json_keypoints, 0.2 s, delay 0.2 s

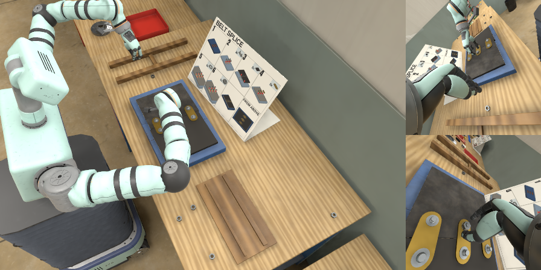R 519 15 917, 0 0 -100, 53 85 0, 19, tips 13 17 104, 13 62 105, 5 37 62. L 471 271 1004, -1 1 -100, -42 91 1, 0, tips 11 -41 102, 17 -35 103, 3 -39 104. Base. Camera 290 -717 1887, 25 50 -83, 90 -44 0
{"right": {"points": [519.3, 15.2, 1036.7, 508.8, -1.8, 916.7, 529.4, 31.5, 916.6], "thumb": [12.7, 17.3, 104.2], "index": [12.7, 61.5, 105.0], "middle": [5.1, 36.5, 62.1]}, "left": {"points": [472.1, 270.2, 1123.6, 466.5, 280.1, 1003.7, 474.9, 262.0, 1003.5], "thumb": [11.0, -41.4, 101.7], "index": [17.3, -34.9, 102.8], "middle": [3.4, -39.2, 104.1]}, "base": [0.0, 0.0, 0.000]}

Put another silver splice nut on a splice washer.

{"right": {"points": [507.2, -30.4, 1060.5, 498.8, -43.9, 940.5, 515.2, -17.9, 940.4], "thumb": [12.6, 21.9, 104.0], "index": [12.8, 57.8, 104.5], "middle": [4.8, 36.8, 61.5]}, "left": {"points": [471.7, 270.1, 1123.8, 466.2, 280.0, 1003.9, 474.6, 261.8, 1003.7], "thumb": [14.4, -47.0, 99.4], "index": [17.0, -33.3, 101.9], "middle": [3.6, -37.2, 103.0]}}
